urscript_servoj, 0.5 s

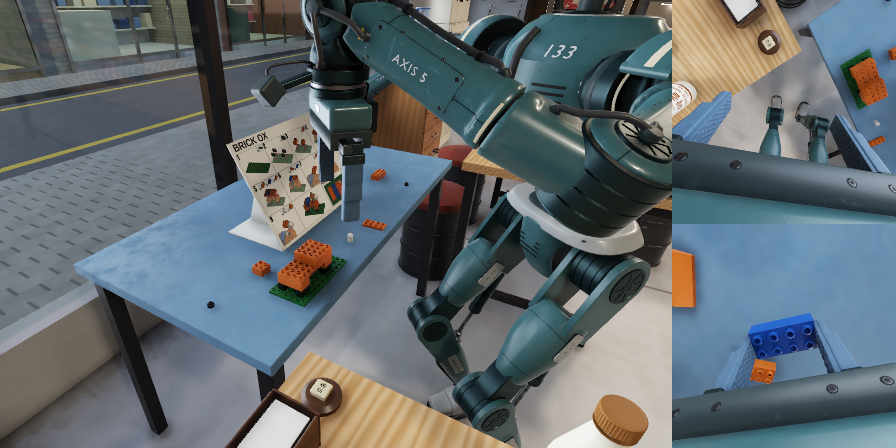R joints 67 95 -113 60 -60 53 -28, 193 -729 72, 0 0 -100, -32 -95 0, 63. L joints 85 30 -61 84 82 -115 51, 512 169 359, 0 0 -100, 0 -100 0, 110. Torso joints 381. Base. Camera 633 614 575, -22 -84 -50, -97 26 0
servoj([1.1637, 1.6655, -1.9724, 1.0418, -1.0501, 0.9232, -0.4880]) # right
rq_move(110) # right
servoj([1.4820, 0.5251, -1.0711, 1.4714, 1.4379, -2.0140, 0.8969]) # left
rq_move(0) # left
set_torso([0.381])
set_base([0.000, 0.000, 0.0000])

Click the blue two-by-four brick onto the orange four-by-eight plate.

servoj([1.1537, 1.9567, -1.8256, 1.6505, -1.4365, 0.9236, -0.2200]) # right
rq_move(133) # right
servoj([1.4885, 0.5234, -1.0686, 1.4684, 1.4413, -2.0196, 0.8972]) # left
set_torso([0.377])
